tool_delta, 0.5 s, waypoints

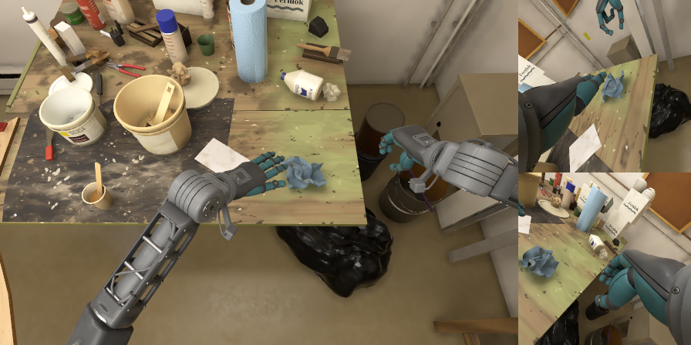R 287 636 360, -6 99 14, -25 -15 96, 28, tips 15 25 124, 24 68 125, 6 68 125, -10 40 66. L -39 674 291, 0 99 13, -74 9 -67, 30, tips 56 -104 75, 27 -143 97, 5 -153 102, -18 -144 98. Base. Camera 1587, -3 89 46, 100 4 0

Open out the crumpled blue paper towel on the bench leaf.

R599543532509506507501t500499500i500500500m500500500r500501500 L493499515501501511499t500500500i500500500m500500500r500500500 B500500500
